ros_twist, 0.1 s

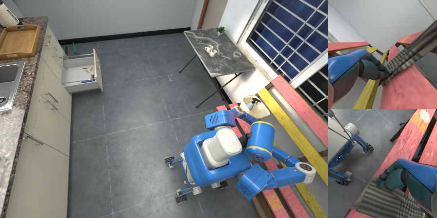R 401 -22 333, -8 -56 -82, 11 81 -57, 0, tips 14 40 126, 21 51 126, 4 51 126. L 617 -22 334, 5 -57 -82, -7 82 -57, 0, tips 13 -38 126, 22 -48 125, 4 -50 126. Base. Camera -544 -148 1683, 20 50 -84, 96 -28 6

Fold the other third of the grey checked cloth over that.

right_twist: {linear: {x: 0.000, y: 0.000, z: 0.004}, angular: {x: 0.53, y: -0.08, z: 0.00}}
right_gripper: {position: 0.008}
right_thumb: {thumb_x: -0.004, thumb_y: -0.130, thumb_z: 0.010}
right_index: {index_x: 0.001, index_y: 0.116, index_z: 0.011}
right_middle: {middle_x: 0.000, middle_y: 0.076, middle_z: 0.000}
left_twist: {linear: {x: 0.000, y: 0.000, z: 0.000}, angular: {x: 0.53, y: 0.05, z: 0.00}}
left_gripper: {position: 0.004}
left_thumb: {thumb_x: -0.001, thumb_y: 0.120, thumb_z: 0.015}
left_index: {index_x: 0.008, index_y: -0.106, index_z: 0.020}
left_middle: {middle_x: -0.004, middle_y: -0.091, middle_z: 0.010}
cmd_vel: {linear: {x: 0.000, y: 0.000}, angular: {z: 0.00}}
